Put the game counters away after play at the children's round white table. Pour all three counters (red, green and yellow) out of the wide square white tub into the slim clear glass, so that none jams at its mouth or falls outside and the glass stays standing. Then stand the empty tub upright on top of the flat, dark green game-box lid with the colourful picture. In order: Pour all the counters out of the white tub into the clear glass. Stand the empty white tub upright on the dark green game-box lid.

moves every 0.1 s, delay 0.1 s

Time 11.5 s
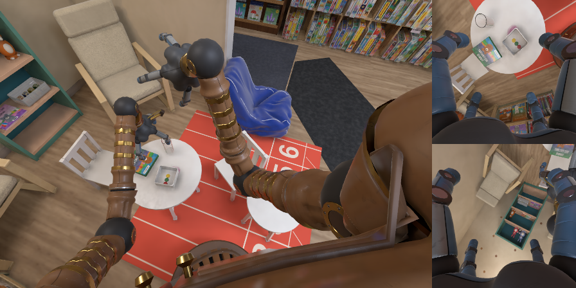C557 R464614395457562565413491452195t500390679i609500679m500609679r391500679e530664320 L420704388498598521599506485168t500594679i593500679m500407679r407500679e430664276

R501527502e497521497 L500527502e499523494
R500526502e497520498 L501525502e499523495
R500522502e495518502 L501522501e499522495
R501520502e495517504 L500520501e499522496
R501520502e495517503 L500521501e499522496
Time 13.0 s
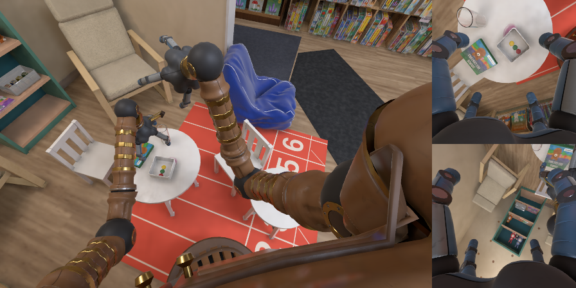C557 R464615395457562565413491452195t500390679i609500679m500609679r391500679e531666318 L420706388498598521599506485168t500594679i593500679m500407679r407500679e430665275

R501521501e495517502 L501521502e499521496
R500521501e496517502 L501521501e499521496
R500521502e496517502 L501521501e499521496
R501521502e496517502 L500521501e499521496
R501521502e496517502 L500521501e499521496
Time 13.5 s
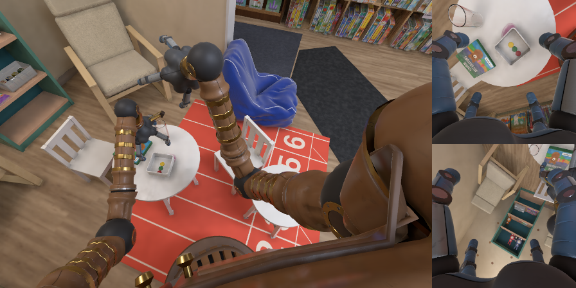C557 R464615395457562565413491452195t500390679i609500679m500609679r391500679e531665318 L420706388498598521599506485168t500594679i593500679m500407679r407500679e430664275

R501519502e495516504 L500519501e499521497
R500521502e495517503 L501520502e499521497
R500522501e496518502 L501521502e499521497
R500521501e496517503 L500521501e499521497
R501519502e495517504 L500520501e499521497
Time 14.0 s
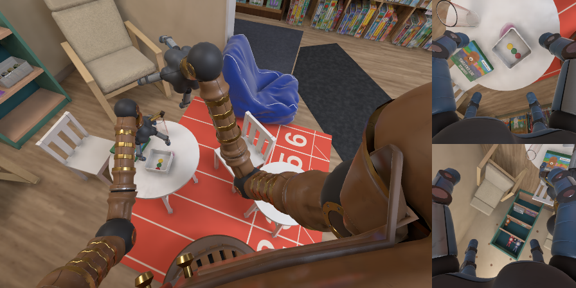C557 R464615395457562565413491452195t500390679i609500679m500609679r391500679e531665318 L420706388498598521599506485168t500594679i593500679m500407679r407500679e430664275

R501521502e495517503 L501521501e499522496
R501523502500500500500e496518502 L501522501e499522496
R500522502e496518502 L500522501e499522497
R500521501e495518503 L500522502e499521497
R500521501e495517503 L500521502e499521497
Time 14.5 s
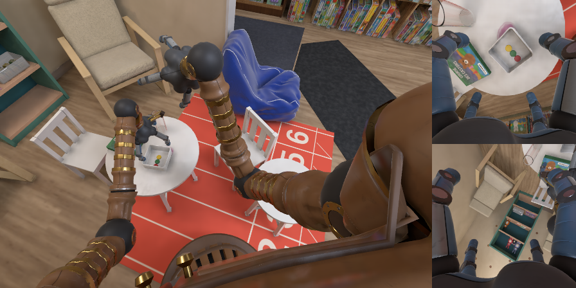C557 R464615395457562565413491452195t500390679i609500679m500609679r391500679e530665318 L420705388498598521599506485168t500594679i593500679m500407679r407500679e429664275

R501522502e496518502 L500522501e499521496
R501521502e496517503 L501521501e499521496
R501520501e495517504 L501520501e499521497
R500522501e496518503 L500521501e499522497
R500522502e496518503 L500522501e499522497
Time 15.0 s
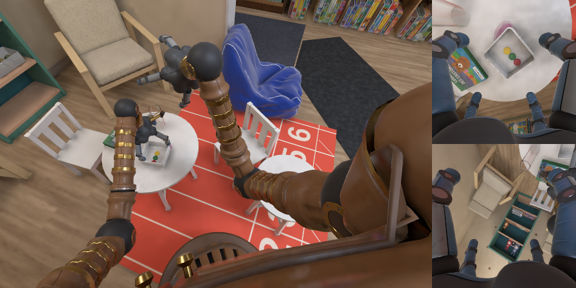C557 R464615395457562565413491452195t500390679i609500679m500609679r391500679e530665318 L420705388498598521599506485168t500594679i593500679m500407679r407500679e429664275

R501522502e496518503 L500522501e499522497
R501521501e495517504 L500520501e499522497
R500518501e494516506 L500518501e499521498
R500515502e493513508 L501515501e499519498
R501512502e494509505 L501512501e499514498
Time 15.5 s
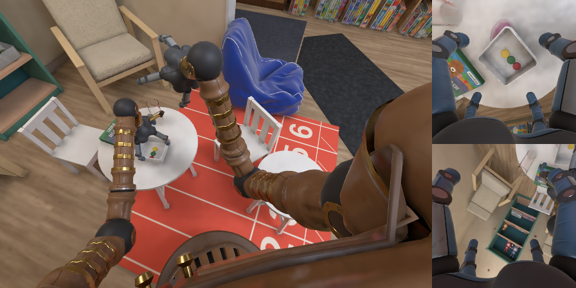C557 R464614395457562565413491452195t500390679i609500679m500609679r391500679e530664318 L420705388498598521599506485168t500594679i593500679m500407679r407500679e429664275

R501509501e496505503 L500509501e499508498
Re496501502 L500505501e499504497
hold
hold
L500504502
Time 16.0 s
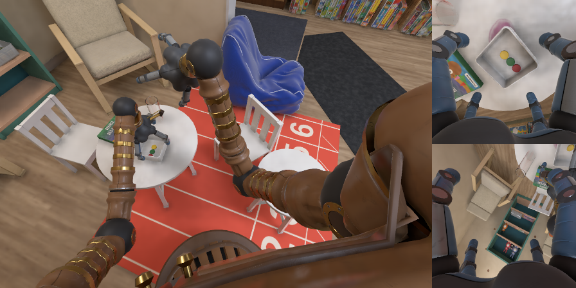C557 R464613395457562565413491452195t500390679i609500679m500609679r391500679e529664319 L420704388498598521599506485168t500594679i593500679m500407679r407500679e429664275

L499510504497500500500
L499516505493500500500
L499522507491501499500
L499526507489501499500
L499527505490500499500
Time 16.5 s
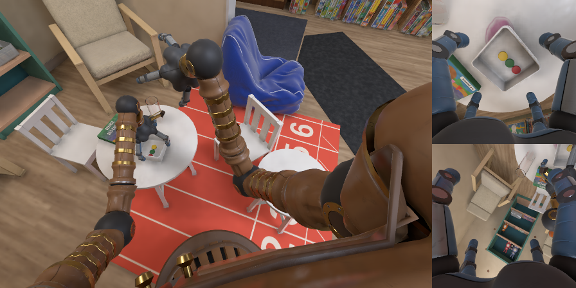C557 R464613395457562565413491452195t500390679i609500679m500609679r391500679e529664319 L419711390499600510599503483168t500594679i593500679m500407679r407500679e428659283

L500526504492500499500
L500524502
L500520501499500500500
L500515500
L501511502
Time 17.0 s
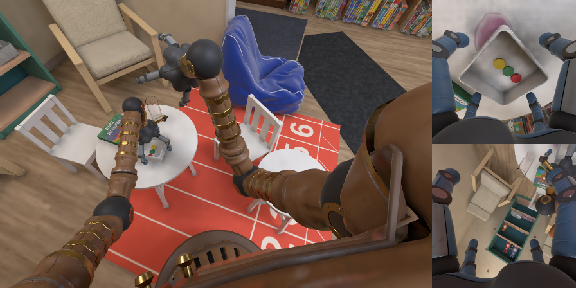C557 R464613395457562565413491452195t500390679i609500679m500609679r391500679e529664319 L419723390500600499599500483168t500594679i593500679m500407679r407500679e428655288

hold
L501504501
L500502501
hold
hold
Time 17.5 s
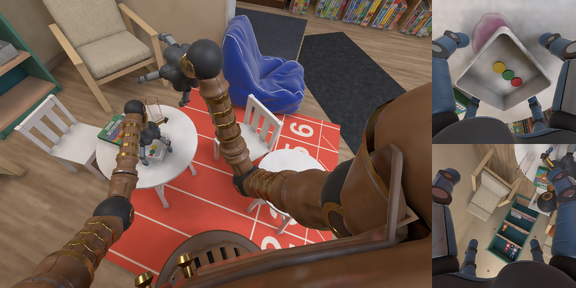C557 R464613395457562565413491452195t500390679i609500679m500609679r391500679e529664319 L419725390499600500599500483168t500594679i593500679m500407679r407500679e428655288

hold
Lt500493500i495500500m500505500r505500500
hold
Li495500500m500505500r505500500
Li495500500m500505500r505500500
Li495500500m500505500r505500500
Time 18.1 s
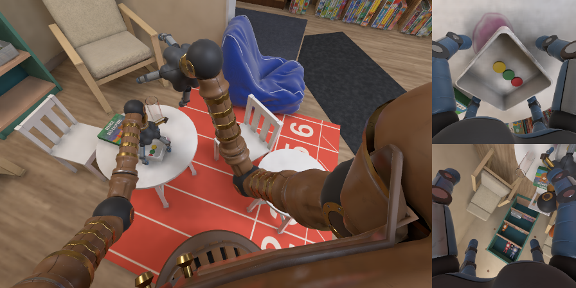C557 R464613395457562565413491452195t500390679i609500679m500609679r391500679e529664319 L419725390499600500599500483156t500587679i588500679m500412679r412500679e428655288

Lt500499500i495500500m500505500r505500500
Lt500497500i495500500m500505500r505500500
Lt500496500i495500500m500505500r505500500
Lt500496500i495500500m500505500r505500500
Lt500496500i495500500m500505500r505500500
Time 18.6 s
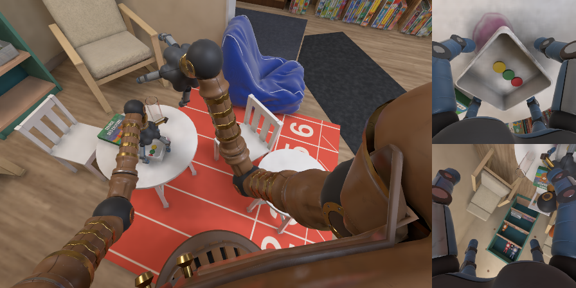C557 R464613395457562565413491452195t500390679i609500679m500609679r391500679e529664319 L419725390499600500599500483143t500583679i580500679m500420679r420500679e428655288

Lt500496500i495500500m500505500r505500500
Lt500496500i495500500m500505500r505500500
Lt500496500i495500500m500505500r505500500
Lt500496500i495500500m500505500r505500500
Lt500496500i499500500m500501500r501500500
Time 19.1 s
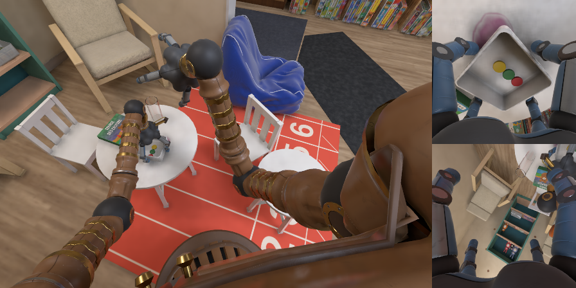C557 R464613395457562565413491452195t500390679i609500679m500609679r391500679e529664319 L419725390499600500599500483132t500577679i574500679m500426679r426500679e428655288

Lt500495500
Lt500495500
Li493500500m500507500r507500500
Lt500486498i477500497m500524497r523500497
Lt500475496i462500492m500539492r538500492
Lt500471495i458500490m500542490r542499490
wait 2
L500494501501498499500
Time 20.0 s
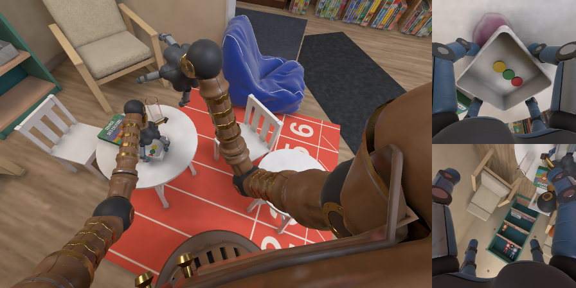C557 R464613395457562565413491452195t500390679i609500679m500609679r391500679e529664319 L419725390499600500599500483124t500571678i571500678m500429678r428500678e428655288

L500486501501495498500
L500477502502493497500
L501470503504492495500
L500465504505492494500
L499464506506492493500
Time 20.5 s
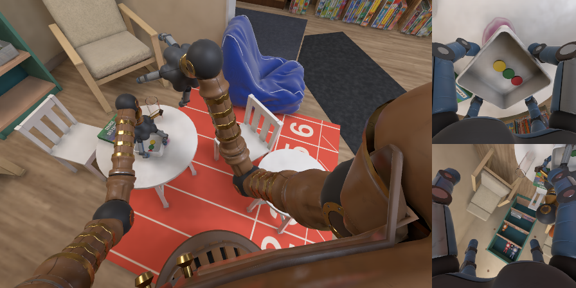C557 R464613395457562565413491452195t500390679i609500679m500609679r391500679e529664319 L420712391506600506600495494124t500571678i571500678m500429678r428499678e428657286

L499463510508492491500
L499464513509493490500
L499465516509494491500
L500465519510494491500i459499490r541501490
L500467522510493491500
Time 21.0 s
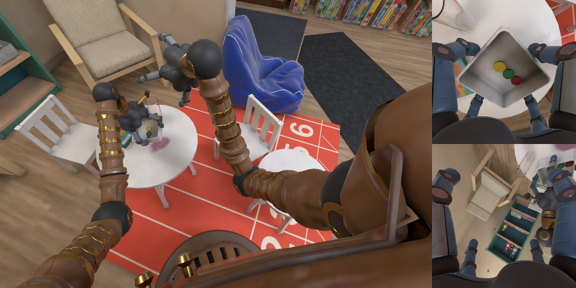C557 R464613395457562565413491452195t500390679i609500679m500609679r391500679e530664319 L419691398520595524597478506124t500571678i571500678m500429678r428499678e427657285

L499470525511493492500
L500474528512494492500
L500477531513495491500
L500480533513495491500
L500482535514495491500
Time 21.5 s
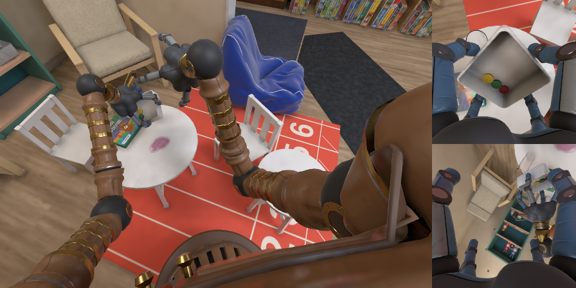C557 R464613395457562565413491452195t500390679i609500679m500609679r391500679e529664319 L420673415532581549590458510123t500571678i571500678m500429678r428500678e427654289

L501487537515495491500e497500500
L502490539516496492500
L502494539517497492500
L502497539517496491500
L501501539516495492500
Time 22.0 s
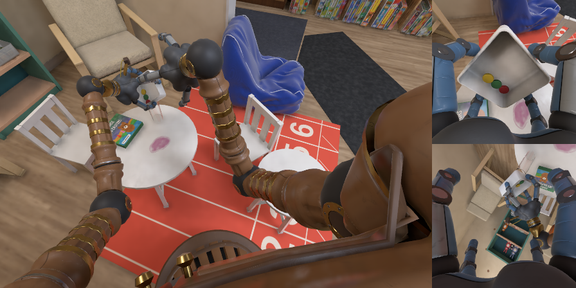C557 R464613395457562565413491452195t500390679i609500679m500609679r391500679e529664319 L421666437539557572581442502123t500571678i571500678m500429678r428500678e427652292

L501502538515495493500
L501504534515494494500
L500506529514492495500
L501508523511492496500r541502490
L500508518508493497500
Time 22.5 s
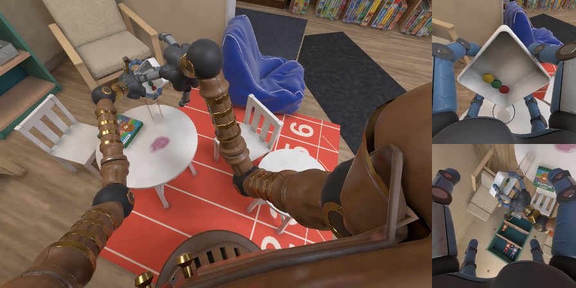C557 R464613394457562565413491452195t500390679i609500679m500609679r391500679e529664319 L421665454537534587574433495123t500571678i571500678m500429678r428500678e429649295

L501508512506495498500
L501508508504496499500
L500506504502497500500
hold
hold
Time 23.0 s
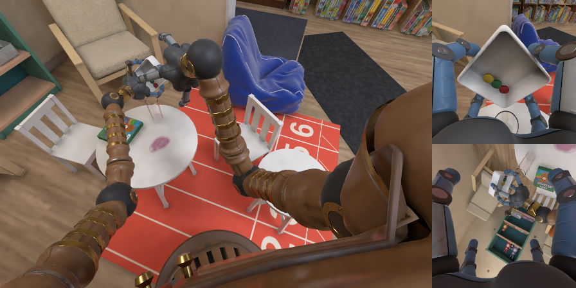C557 R464613394457562565413491452195t500390679i609500679m500609679r391500679e529664319 L421667458531526591573432495123t500571678i571500678m500429678r428500678e431649296

hold
L501505498504500499500
L501506494508500497500
L502509489511500496500
L502509488513500496500
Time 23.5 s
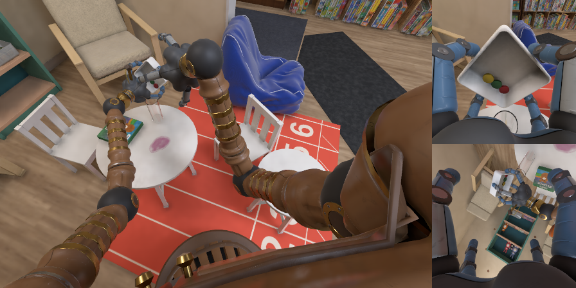C557 R464613394457562565413491452195t500390679i609500679m500609679r391500679e529664319 L421668456531518593571430490123t500571678i571500678m500429678r428500678e431651294

L501511487514500496500
L500510489514500496500
L499508491512500496500
L499505493510500497500
L498504495508500497500
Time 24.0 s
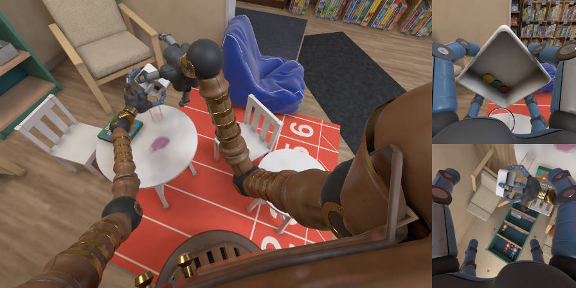C557 R464613395457562565413491452195t500390679i609500679m500609679r391500679e529664319 L421671449531491595565430472123t500571678i571500678m500429678r428500678e434656288

L498503497506500498500
L499502499505500499500
L500503499504500499500
L500503499503501499500
L499503499502500499500
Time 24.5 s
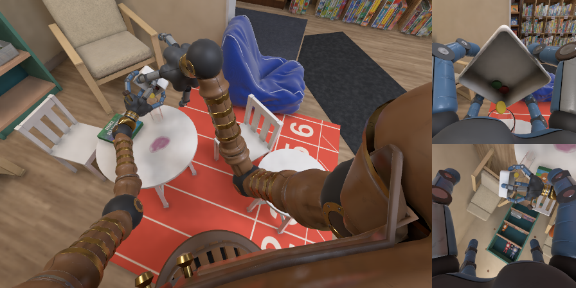C557 R464613395457562565413491452195t500390679i609500679m500609679r391500679e529664319 L420671447531481593563431465123t500571678i571500678m500429678r428500678e434655290

L500503500502500499500
L500503500503500499500
L499503500503500499500
L500503499503500499500
L500502499503500499500
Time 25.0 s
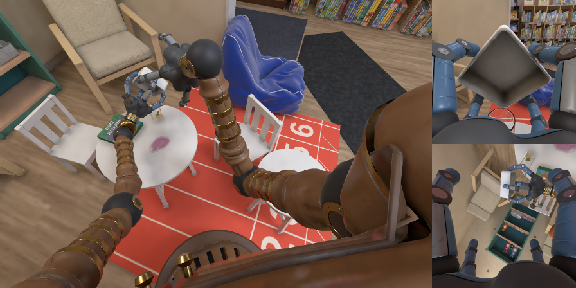C557 R464613395457562565413491452195t500390679i609500679m500609679r391500679e529664319 L420671446531476592562432462123t500571678i571500678m500429678r428500678e434654291

L500503500503500499500
L499504500503500499500
L499503499503500499500
Lm502541491
hold
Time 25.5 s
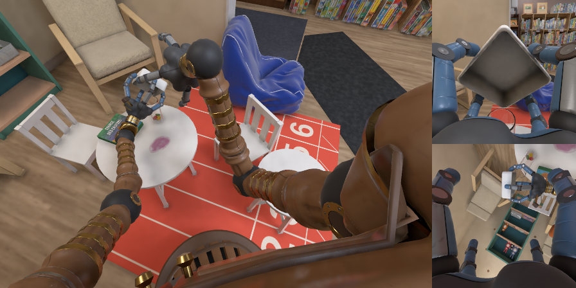C557 R464613395457562565413491452195t500390679i609500679m500609679r391500679e529664319 L419671445530471591561433458123t500571678i571500678m500429678r428500678e433652293

hold
L500503502
hold
hold
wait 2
L500501501496501501500
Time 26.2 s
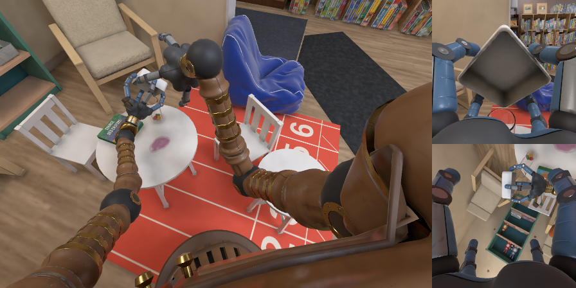C557 R464613395457562565413491452195t500390679i609500679m500609679r391500679e529664319 L419671445530471591561433458123t500572678i571500678m500429679r428500678e433652293

L499499501492501503500
L498497500488502504500
L496495498486502505500
L492494496485503506500
L490495495484504506500m501541490r541503491
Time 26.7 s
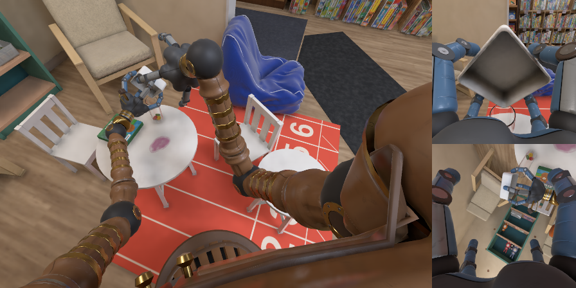C557 R464613395457562565413491452195t500390679i609500679m500609679r391500679e529664319 L418669444535491593565430470123t500572678i571500678m500429679r428500678e433658285

L487496495484505506500
L486497495484506506500
L484497494484507506500
L482497493484508507500
L481497493485508508500
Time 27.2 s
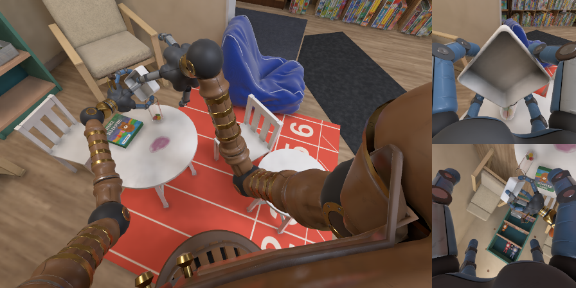C557 R464613395457562565413491452195t500390679i609500679m500609679r391500679e529664319 L410667439544527586572432484123t500572679i571500678m500429678r428500678e423656286

L481498493485509508500
L481499493486510508500
L479498493486510509500
L479499493486510509500
L480499493487510509500
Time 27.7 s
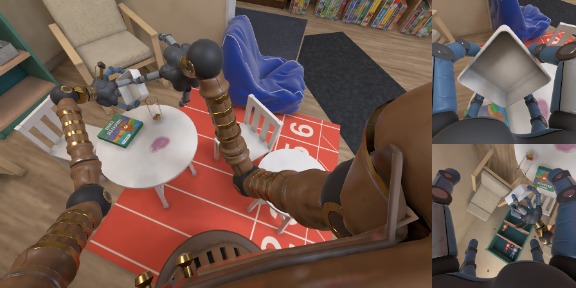C557 R464613395457562565413491452195t500390679i609500679m500609679r391500679e530664319 L400666434550552569579440488123t500572679i571500678m500429678r428500678e413647294

L480500493488510510500
L481500493488510510500
L482501493488510511500
L482502493488510511500
L483503494489510511500
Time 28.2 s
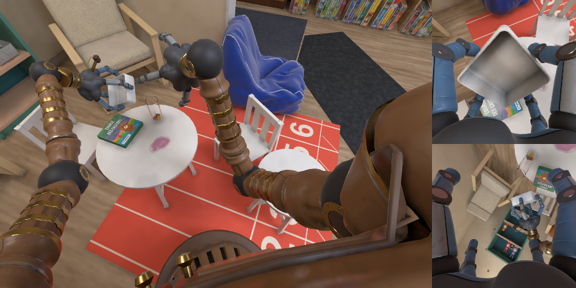C557 R464613394457562565413491452195t500390679i609500679m500609679r391500679e530664319 L389667429549575546587453484123t500572679i571500678m500429678r428500678e402630304

L483504494490509512500
L484504494490509513500
L485503494490509513500
L486503494491509514500
L487504495491508514500
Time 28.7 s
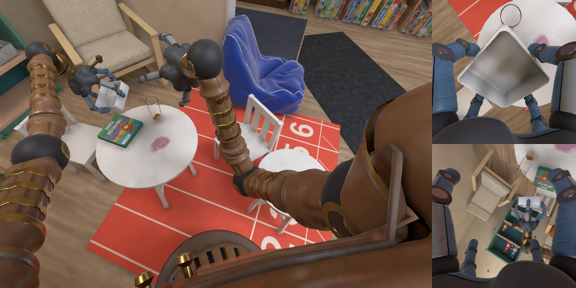C557 R464613394457562565413491452195t500390679i609500679m500609679r391500679e530664319 L379669424535591522592470475123t500572679i571500678m500429678r428500678e396612313

L488505496492507514500
L489505496492507515500
L492507497492506515500
L494506499494504513500
L496506500495503511500
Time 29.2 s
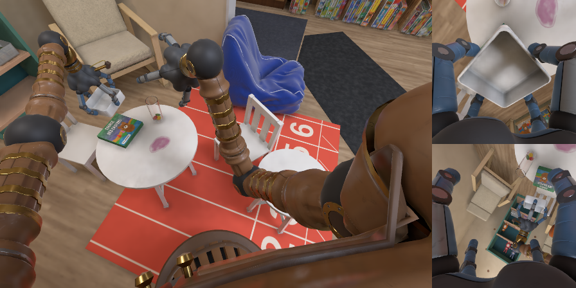C557 R464613394457562565413491452195t500390679i609500679m500609679r391500679e530664319 L372671420511599505593491465123t500572679i571499678m500429678r428500678e398600319

L496507500496502509500
L497509501497501506500
L497512500
L498509501
L499505502
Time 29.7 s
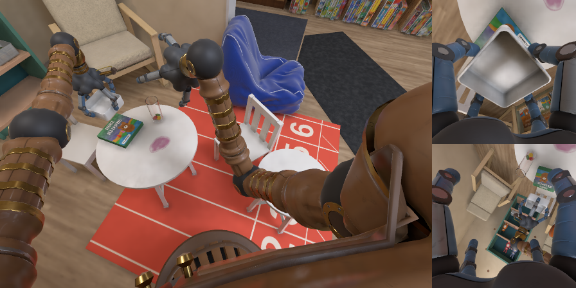C557 R464613394457562565413491452195t500390679i609500679m500609679r391500679e530664319 L369676418500600500593500463123t500572679i571499678m500429678r428500678e402598321

Li459501491
hold
hold
R500506502 L500506502
R500511502e496506503 L500511502e494514496
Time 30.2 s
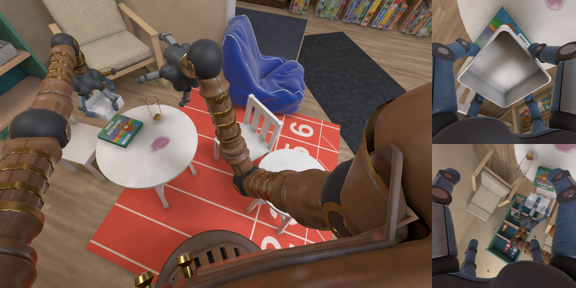C557 R464613394457562565413491452195t500390679i609500679m500609679r391500679e530664319 L370676418500600500593500463123t500572679i571500678m500429678r428500678e402598321

R501517501e495513505 L500517503e494522496
R500522501e496518504 L500523503e495526496
R500526502e497520500 L500525503e496524497
R501529502e498522497 L500528502e497524498
R501525501e497520500 L500525502e497525497
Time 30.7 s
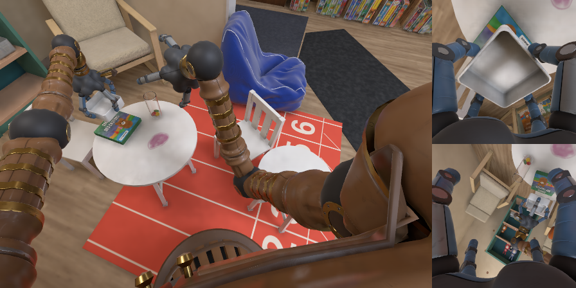C557 R464615394457562565413491452195t500390679i609500679m500609679r391500679e530663318 L369677418500600500593500463123t500572679i571500678m500429678r428500678e402597321

R500522501e496518503 L500522503e496524497
R500521501e496518504 L500522503e495524497
R501522501e496518504 L500523502e495525497
R501522501e496518503 L500523502e496525497
R500522502e496518503 L500522502e496524497
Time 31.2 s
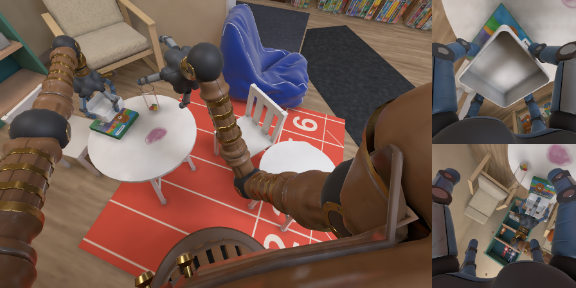C557 R464615394457562565413491452195t500390679i609500679m500609679r391500679e530665317 L370678418500600500593500463123t500572679i571500678m500429678r428500678e402598321

R500522502e496517503 L500521502e496524497
R500521501e496517504 L499520502e495523497
R501521501e495517504 L500521503e496523497
R501521501e495518504 L500522503e496524497
R500522501e496518503 L500523502i459501491r541504491e496525497
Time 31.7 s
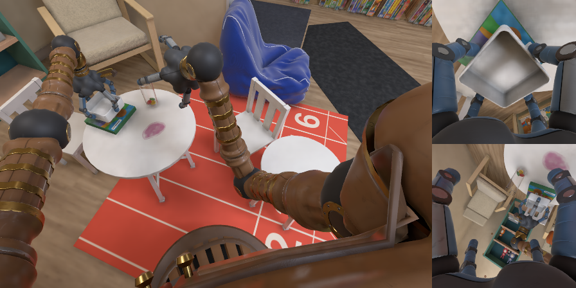C557 R464615394457562565413491452195t500390679i609500679m500609679r391500679e530664317 L369677418500600500593500463123t500572679i571500678m500429678r428500678e401597321

R500521501e496517504 L500520502e496524497
R500516501e494514508 L500516502e495524496
R501509501e494508508 L500509502e495517497
hold
hold
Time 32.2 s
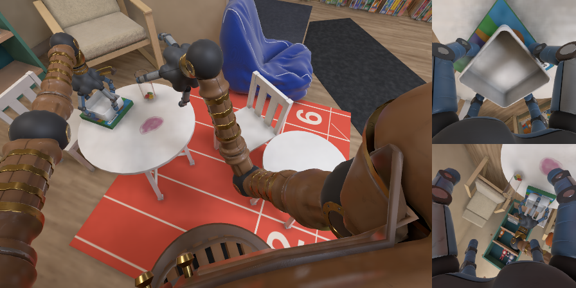C557 R464613394457562566413491452195t500390679i609500679m500609679r391500679e529664319 L369675418500600500593500463123t500572679i571500678m500429678r428500678e401599321

R500503502 Lt500477496i467501494m501533494r534503494
Lt500491499i487500499m500513499r513501499
Lt500501500i500500501m500499500r499500500
Lt500501500i501500500r499500500
Lt500501500i501500500m500499500r499500500
Lt500501500i502500500m500498500r499500500
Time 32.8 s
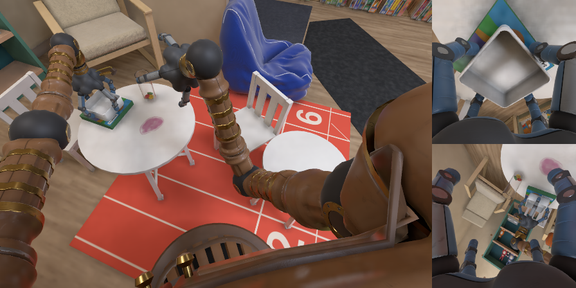C557 R464613394457562565413491452195t500390679i609500679m500609679r391500679e529664319 L369675418500600500593500463128t500575679i573500679m500427678r426500678e401599321

Lt500504500i505500500m500494500r496500500
Lt500510500i511500500m500488500r490500500
Lt500514500i514500500m500485500r486500500
Lt500515500i515500500m500485500r485500500
Lt500509500
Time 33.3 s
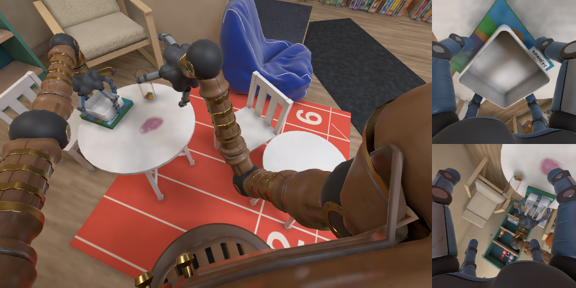C557 R464613394457562565413491452195t500390679i609500679m500609679r391500679e529664319 L369676418500600500593500463160t500590679i589500679m500411679r412500679e401599321

hold
hold
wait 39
L500501502
L500493501
L500483501
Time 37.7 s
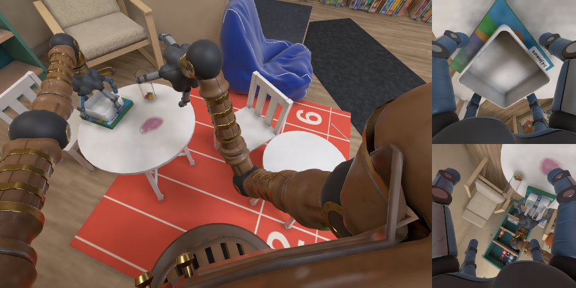C557 R464613394457562565413491452195t500390679i609500679m500609679r391500679e529664318 L369675418500600500593500463168t500594679i593500679m500406679r407500679e401599320

L500473501
L500466500
L501465497502500501500
L502466494504500502500
L503470491506500502500
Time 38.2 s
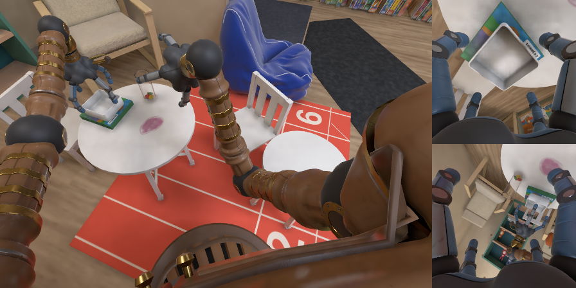C557 R464613394457562565413491452195t500390679i609500679m500609679r391500679e529664318 L370659418499600502593501463168t500594679i594500679m500406679r407500679e398603318

L504473488507500503500e487530479
L506478485508500503500
L508483483507500502500
L508488482504499502500
L507492485502500501500
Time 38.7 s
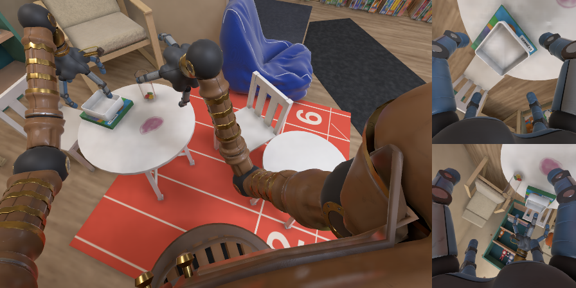C557 R464613394457562565413491452195t500390679i609500679m500609679r391500679e530664319 L373643409493598518593513465168t500594679i594500679m500406679r407500679e394622306

L505496488
L503500493
hold
hold
hold
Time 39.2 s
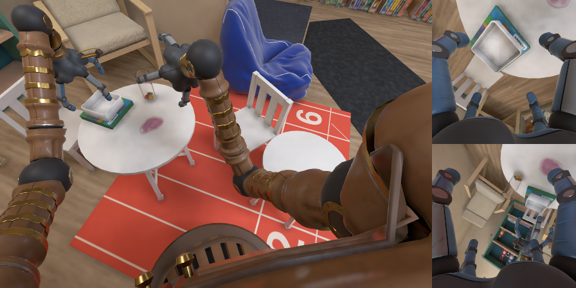C557 R464613394457562565413491452195t500390679i609500679m500609679r391500679e529664319 L374640405493598519593514465168t500594679i594500679m500406679r407500679e394625304

hold
hold
hold
hold
hold
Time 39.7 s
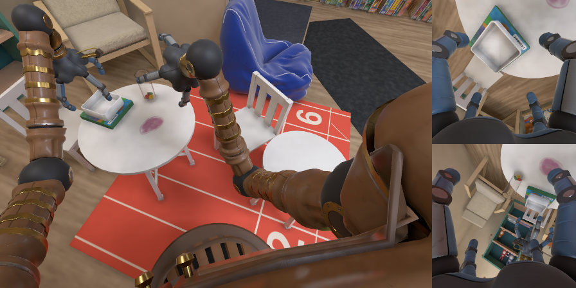C557 R464613394457562565413491452195t500390679i609500679m500609679r391500679e529664319 L374640405493598519593514465168t500594679i594500679m500406679r407500679e393625304

hold
hold
hold
hold
hold
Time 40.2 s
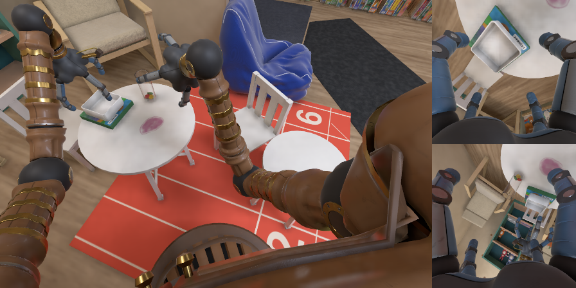C557 R464613394457562565413491452195t500390679i609500679m500609679r391500679e529664319 L374640405493598519593514465168t500594679i594500679m500406679r407500679e393625304

done
